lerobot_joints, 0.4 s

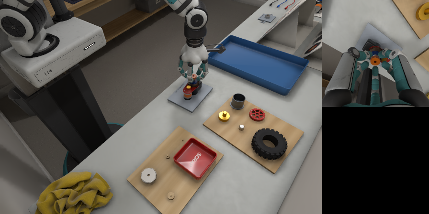R joints -38 41 96 0 42 147, 506 347 109, 0 0 -100, -33 -94 0, 35, tips 0 -26 146, 24 -7 147, 15 21 146, -15 20 147, -24 -8 147. Torso joints 780. Camera 849 -212 680, -46 46 -76, 78 62 -9
{"j1.pos": -37.7, "j2.pos": 41.5, "j3.pos": 96.4, "j4.pos": 0.2, "j5.pos": 42.1, "j6.pos": 146.8, "grip.pos": 22, "thumb_x.pos": 0.0, "thumb_y.pos": -25.7, "thumb_z.pos": 146.0, "index_x.pos": 24.0, "index_y.pos": -7.5, "index_z.pos": 147.0, "middle_x.pos": 14.6, "middle_y.pos": 20.7, "middle_z.pos": 146.4, "ring_x.pos": -14.9, "ring_y.pos": 20.1, "ring_z.pos": 146.6, "little_x.pos": -24.5, "little_y.pos": -7.7, "little_z.pos": 146.5, "t1.pos": 780.0}

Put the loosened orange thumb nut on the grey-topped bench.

{"j1.pos": -37.8, "j2.pos": 41.7, "j3.pos": 96.3, "j4.pos": 0.2, "j5.pos": 42.1, "j6.pos": 146.7, "grip.pos": 14, "thumb_x.pos": 0.0, "thumb_y.pos": -19.1, "thumb_z.pos": 146.8, "index_x.pos": 15.9, "index_y.pos": -5.0, "index_z.pos": 147.0, "middle_x.pos": 11.3, "middle_y.pos": 15.5, "middle_z.pos": 146.5, "ring_x.pos": -10.4, "ring_y.pos": 14.4, "ring_z.pos": 146.7, "little_x.pos": -17.6, "little_y.pos": -5.8, "little_z.pos": 146.7, "t1.pos": 780.0}
